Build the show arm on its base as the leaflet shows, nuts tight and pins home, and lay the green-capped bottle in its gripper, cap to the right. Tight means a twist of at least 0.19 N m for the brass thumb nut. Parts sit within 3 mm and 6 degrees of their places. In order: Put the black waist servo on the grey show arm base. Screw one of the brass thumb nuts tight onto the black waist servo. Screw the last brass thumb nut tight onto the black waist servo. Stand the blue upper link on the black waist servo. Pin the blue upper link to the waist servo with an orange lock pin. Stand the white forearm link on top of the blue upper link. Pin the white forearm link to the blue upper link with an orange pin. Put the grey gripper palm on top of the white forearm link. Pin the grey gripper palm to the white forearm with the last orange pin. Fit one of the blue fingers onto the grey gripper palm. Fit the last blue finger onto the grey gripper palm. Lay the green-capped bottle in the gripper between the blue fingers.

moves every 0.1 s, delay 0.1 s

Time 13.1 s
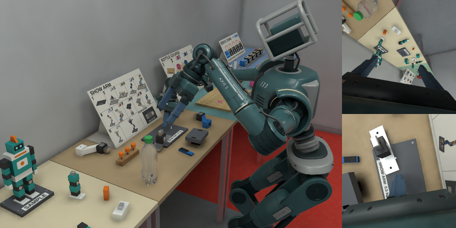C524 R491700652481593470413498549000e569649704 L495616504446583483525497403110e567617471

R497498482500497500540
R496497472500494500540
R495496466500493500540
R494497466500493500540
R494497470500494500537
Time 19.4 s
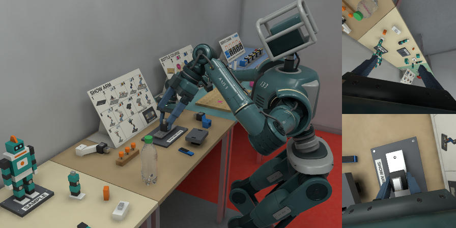C524 R491704652481593470413498549039e569651703 L495616504446583483525497403110e567617471

R500506501501500500500
R500503501
hold
hold
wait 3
R500501500500500500515
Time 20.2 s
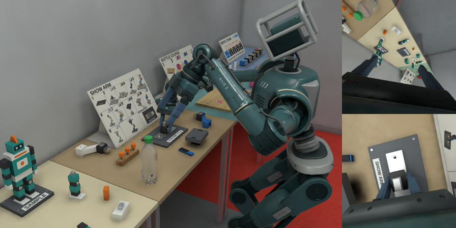C524 R491706652480593470413497549039e569652703 L495616504446583483525497403110e567617471

R500501500500500500514
R500501500
hold
R501494502
R503483505
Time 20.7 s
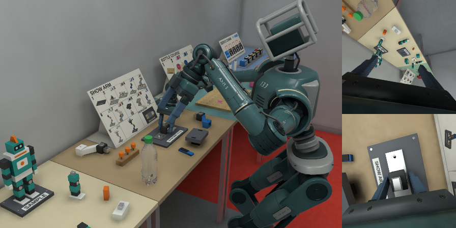C524 R491706652481593470413497549053e569652703 L495616504446583483525497403110e567617471

R505471508
R506463510
R508467517502497500492
R509477526504492500500
R511489537508486499500
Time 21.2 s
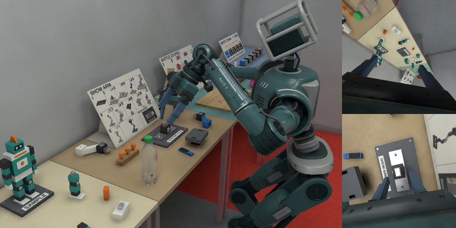C524 R495691658481594472411496546049e573645709 L495616504446583483525497403110e567617471

R512500548511480499500
R513505555513476499500
R514507557513475498500
R514507557512474497500
R514508557512475497500
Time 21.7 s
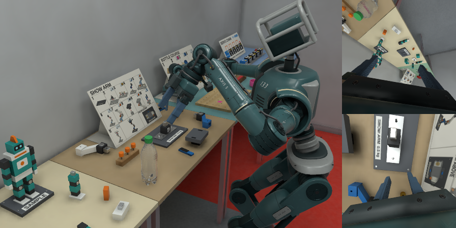C524 R501691681490598484401492512045e578642713 L495616504446583483525497403110e567617471

R512512549510478497500
R509519537508483497500
R505524523505489498500
R502522510
R501515502
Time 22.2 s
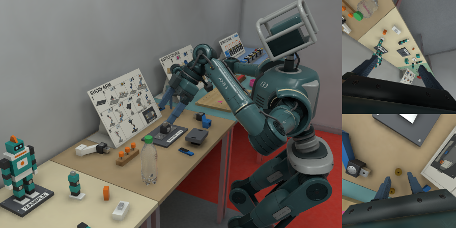C524 R507700704498600498403498477045e582642716 L495616504446583483525497403110e567617471

R500507499
hold
R500501500
hold
R500500500
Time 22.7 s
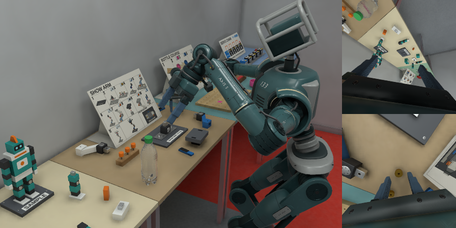C524 R507704704498600498403498476045e582644716 L495616504446583483525497403110e567617471

hold
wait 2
R500509501500500499500
R500518501
R500521501
R500517501
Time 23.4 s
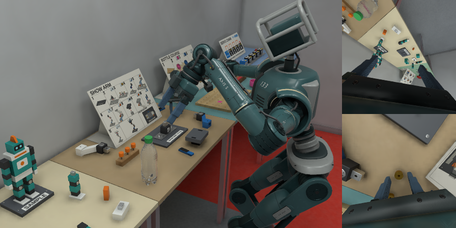C524 R507709704499600498403499476045e581645715 L495616504446583483525497403110e567617471

R500511500
R500505500
hold
R501500500500499500460
R500500500500499500460
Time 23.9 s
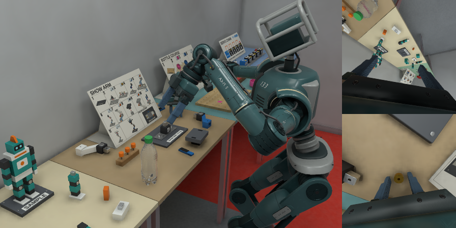C524 R507712705499600498403499475044e581647715 L495616504446583483525497403110e567617471

R500500500500500500460
R500500500500500500465
hold
hold
R500498500
R500491500
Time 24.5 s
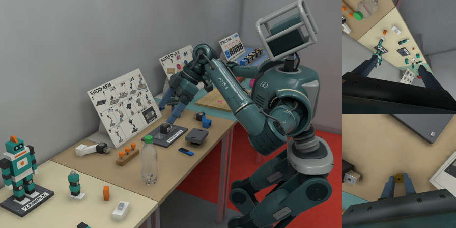C524 R507713705499600498403499475024e581647715 L495616504446583483525497403110e567617471

R500483500
R500481500
R500485499
R499491500
hold
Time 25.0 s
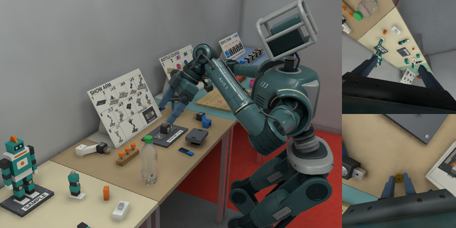C524 R507706705499600498403499475024e582644716 L495616504446583483525497403110e567617471

R500500500
hold
hold
hold
R495498491501495501500
R489495480501489502500
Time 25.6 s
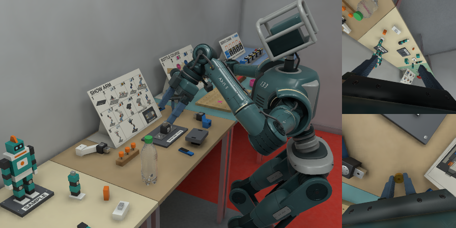C524 R507705704499600498403499475024e581644716 L495616504446583483525497403110e567617471

R482491466501483502500
R479488458500478502500
R478486453500475502500
R479485453500474502500
R480483452500473501500
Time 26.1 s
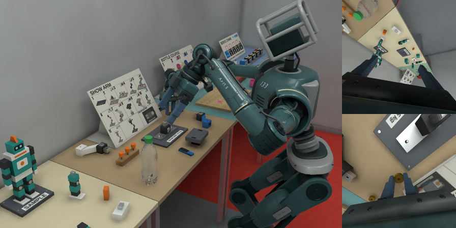C524 R498699684496600498419496441024e573643709 L495616504446583483525497403110e567617471

R481481452500473500500
R483480452500473499500
R485480452501473499500
R487484452501472499500
R489492453501472499500
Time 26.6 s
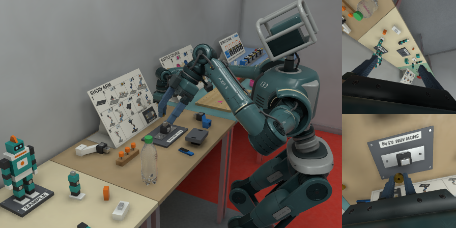C524 R489689659498600497458497409024e559639694 L495616504446583483525497403110e567617471

R492504459501474500500
R495517466500477501500
R498527475500482501500
R499531483500487502500
R500528491500493501500
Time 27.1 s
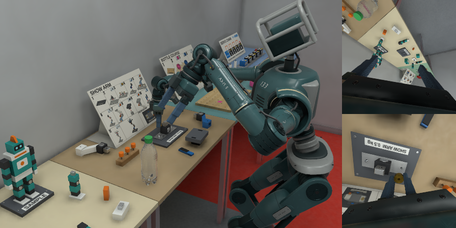C524 R487696641499600498498498400024e552640680 L495616504446583483525497403110e567617471

R500520496
R500511499
hold
hold
R500500500
R500500500500499500500
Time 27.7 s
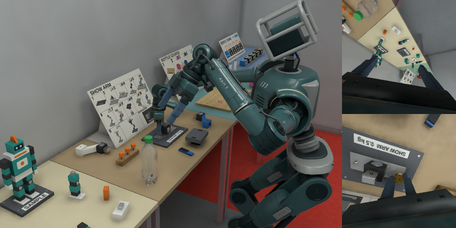C524 R487704640498600498502498400024e552644679 L495616504446583483525497403110e567617471

hold
R500500500500500500500
hold
hold
R500503499500500499500
R500506499501500498500
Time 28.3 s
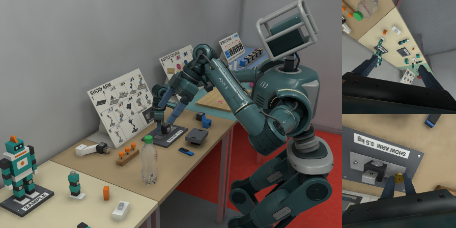C524 R487704640498600498503498400024e552644679 L495616504446583483525497403110e567617471

R500508499
R500507500
R500505500
R500503500
hold
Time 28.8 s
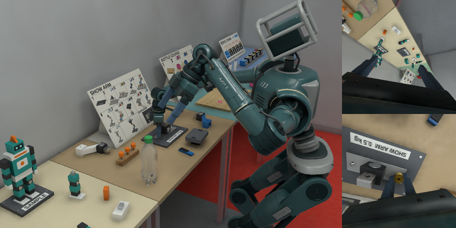C524 R486707640500600499503499400023e551646677 L495616504446583483525497403110e567617471

hold
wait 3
R500501499500523500500
R500501499499546500500
R500501499499556500500
R500501499499556500500
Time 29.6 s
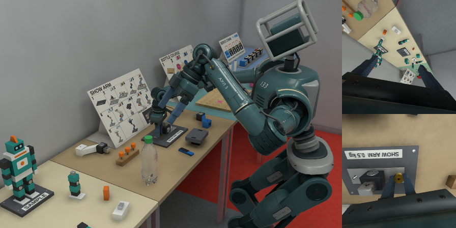C524 R486707639499600499461499408023e551646676 L495616504446583483525497403110e567617471

R500501499499557501500
R500501498498557501500
R500501498498557501500
R500501498498557501500
R499501498498557501500
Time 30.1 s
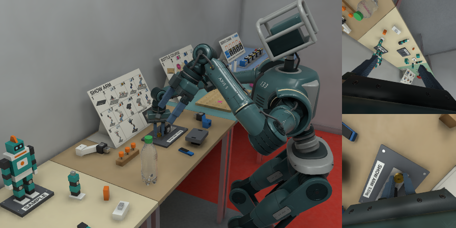C524 R485707639498600500401498487023e551647676 L495616504446583483525497403110e567617471

R499501498498556501500
R499501498499557502500
R499501498499557502500
R499500498499557501500
R498500498499557501500
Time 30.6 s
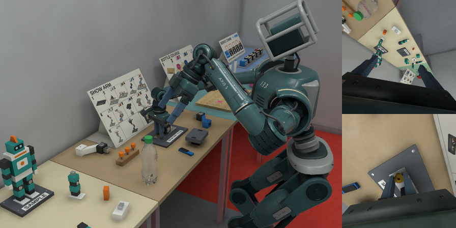C524 R484707640497600501438497578023e552649676 L495616504446583483525497403110e567617471

R498500499499557501500
R498500499499557502500
R498500499499557502500
R498500499499557502500
R498500499499557501500
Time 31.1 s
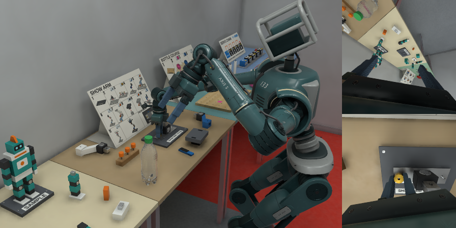C524 R484707641499600503545498589023e552651675 L495616504446583483525497403110e567617471

R498500500498557501500
R499500500499557502500
R499500500499557502500
R499500500499556501500
R499500500499556501500
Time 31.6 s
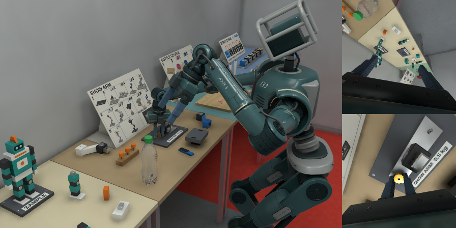C524 R486707642500600503599499517023e552653675 L495616504446583483525497403110e567617471

R499500500498557501500
R500500500498554501500
R500500500499536501500
R500500500500518500515
R500500500500506500513
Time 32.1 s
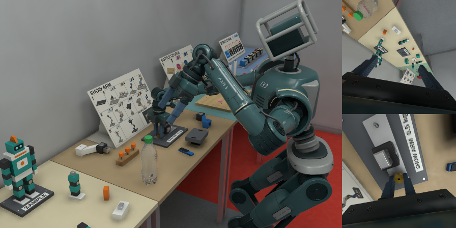C524 R486707641501600500579500438023e553655674 L495616504446583483525497403110e567617471

hold
hold
R500500500500496500500
R500500500500477500500
R500500500501457500500
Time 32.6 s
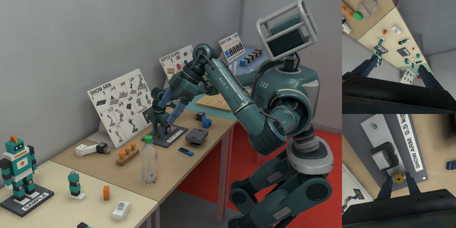C524 R486707641501600501584500447036e553655674 L495616504446583483525497403110e567617471

R500500500501447500500
R500500500501445500500
R500500500501445500500
R500500500501445500500
R500500500500445500500
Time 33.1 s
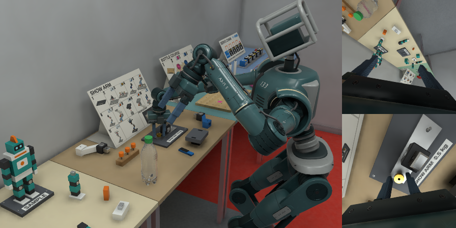C524 R485707642499600502595500532036e552652675 L495616504446583483525497403110e567617471

R500500501501444500500
R500500501501444500500
R500500500501444500500e500500500
R500500500501444499500
R500500499501444499500
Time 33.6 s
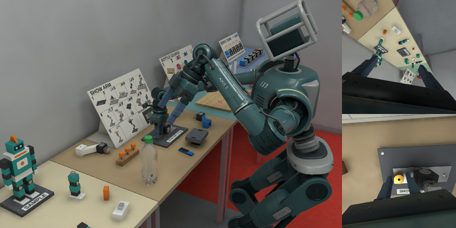C524 R484707641497600502522499598036e552651676 L495616504446583483525497403110e568617471

R499500500501445500500
R500500500500445500500
R500500500500444500500
R500500500501445500500
R500500500501445500500
